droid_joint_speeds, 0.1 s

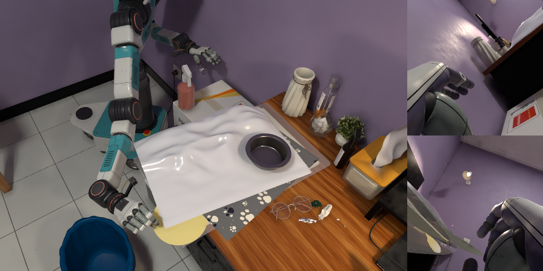R joints 32 50 87 34 95 -60 -92, 380 -880 747, 86 -34 -37, 25 -34 91, 15, tips 17 24 104, 17 71 106, 6 36 87, -9 32 78, -19 32 71. L joints -12 25 -28 138 -2 -16 10, 398 1 664, 62 -44 -64, -53 37 -77, 93, tips 15 10 122, 21 -103 119, 4 -105 123, -13 -106 119, -28 -102 98. Torso joints 172. Camera 550 -1257 1579, -9 66 -74, 99 16 3

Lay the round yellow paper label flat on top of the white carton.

[0.00, 0.00, 0.00, 0.00, 0.00, 0.00, 0.00, 0.83, 0.000, 0.000, 0.000, 0.000, 0.000, 0.000, 0.000, 0.000, 0.000, 0.000, 0.000, 0.000, 0.000, 0.000, 0.000, 0.00, 0.00, 0.00, 0.00, 0.00, 0.00, 0.00, 0.00, 0.000, 0.000, 0.000, 0.000, 0.000, 0.000, 0.000, 0.000, 0.000, 0.000, 0.000, 0.000, 0.000, 0.000, 0.000, 0.000]
